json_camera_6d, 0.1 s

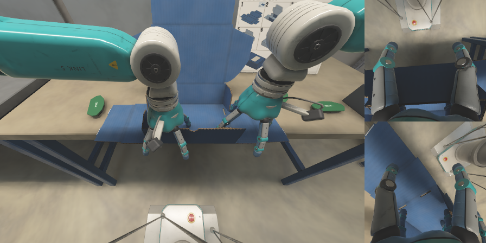R 166 18 333, 1 64 77, -99 12 -10, 126, tips 0 -72 124, 73 0 123, 0 73 123, -73 0 123. L -37 44 345, 0 66 75, -78 48 -41, 126, tips 0 73 123, 73 0 123, 0 -73 123, -73 0 123. Base. Head 0 50. Camera 1106, 0 -64 -77
{"right": {"position": [0.166, 0.018, 0.333], "rotation": [0.158, 0.760, -0.630, -0.987, 0.125, -0.096], "gripper": 0.126, "thumb": [0.000, -0.072, 0.124], "index": [0.073, 0.000, 0.123], "middle": [0.000, 0.073, 0.123], "ring": [-0.073, 0.000, 0.123]}, "left": {"position": [-0.037, 0.044, 0.345], "rotation": [0.631, 0.585, -0.510, -0.776, 0.476, -0.414], "gripper": 0.126, "thumb": [0.000, 0.073, 0.123], "index": [0.073, 0.000, 0.123], "middle": [0.000, -0.073, 0.123], "ring": [-0.073, 0.000, 0.123]}, "base": [0.000, 0.000, 0.000], "head": [0.000, 0.874]}

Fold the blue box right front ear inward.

{"right": {"position": [0.179, 0.007, 0.342], "rotation": [0.170, 0.758, -0.629, -0.985, 0.135, -0.105], "gripper": 0.126, "thumb": [0.000, -0.072, 0.124], "index": [0.072, 0.000, 0.123], "middle": [0.000, 0.075, 0.122], "ring": [-0.073, 0.000, 0.123]}, "left": {"position": [-0.040, 0.050, 0.351], "rotation": [0.625, 0.571, -0.532, -0.780, 0.458, -0.426], "gripper": 0.117, "thumb": [0.000, 0.073, 0.123], "index": [0.072, 0.000, 0.122], "middle": [0.000, -0.065, 0.126], "ring": [-0.069, 0.000, 0.124]}, "base": [0.000, 0.000, 0.000], "head": [0.000, 0.873]}
